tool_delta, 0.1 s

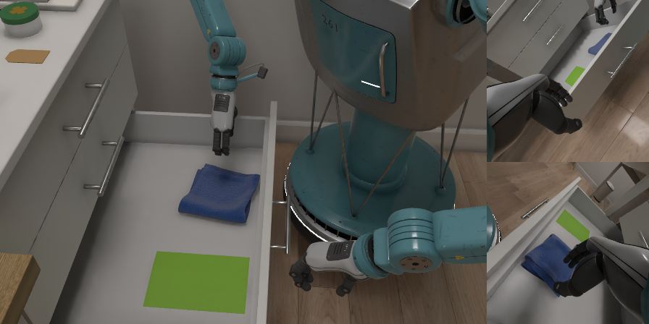R -46 811 884, 3 99 13, -23 14 -96, 44, tips 15 17 124, 21 77 126, 4 76 125. L 133 732 435, 0 100 0, 94 0 -34, 41, tips 15 -19 124, 21 -74 125, 4 -75 125. Camera 1227, 0 71 71, 100 1 0

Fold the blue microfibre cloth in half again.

R500517498492500500499t500501499i500496500m500499500 L500500500500500500501t500500500i500500500m500500500
